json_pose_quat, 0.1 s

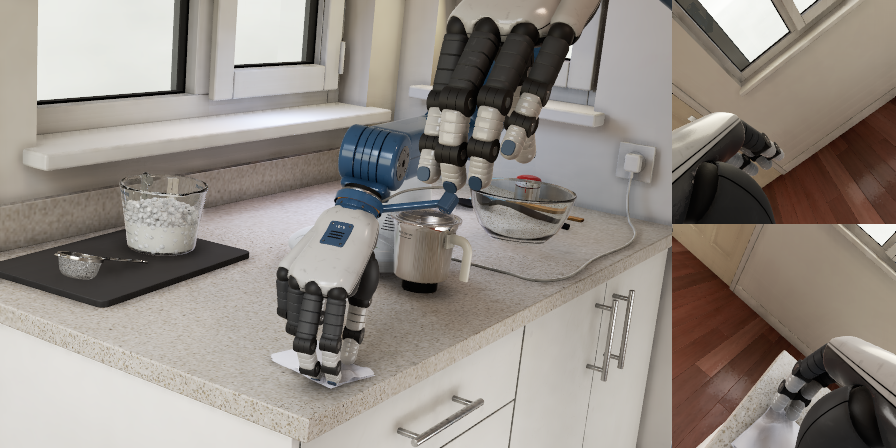R 579 -405 23, -5 0 -100, 99 14 -5, 43, tips 21 35 177, 33 99 177, 9 100 177, -14 57 94, -30 56 85. L 827 -106 373, 0 0 -100, -100 0 0, 136, tips 21 15 175, 30 -148 177, 6 -149 178, -18 -150 173, -40 -147 146. Camera 1674 309 532, -81 -54 -24, -57 82 8
{"right": {"position": [0.579, -0.405, 0.023], "rotation": [0.019, -0.656, -0.754, 0.019], "gripper": 0.043, "thumb": [0.021, 0.035, 0.177], "index": [0.033, 0.099, 0.177], "middle": [0.009, 0.100, 0.177], "ring": [-0.014, 0.057, 0.094], "little": [-0.030, 0.056, 0.085]}, "left": {"position": [0.827, -0.106, 0.373], "rotation": [0.000, -0.707, 0.707, 0.002], "gripper": 0.136, "thumb": [0.021, 0.015, 0.175], "index": [0.030, -0.148, 0.177], "middle": [0.006, -0.149, 0.178], "ring": [-0.018, -0.150, 0.173], "little": [-0.040, -0.147, 0.146]}}

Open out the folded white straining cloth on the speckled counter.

{"right": {"position": [0.579, -0.405, 0.021], "rotation": [0.020, -0.656, -0.754, 0.021], "gripper": 0.046, "thumb": [0.022, 0.035, 0.177], "index": [0.034, 0.102, 0.178], "middle": [0.009, 0.101, 0.178]}, "left": {"rotation": [0.000, -0.707, 0.707, 0.001]}}
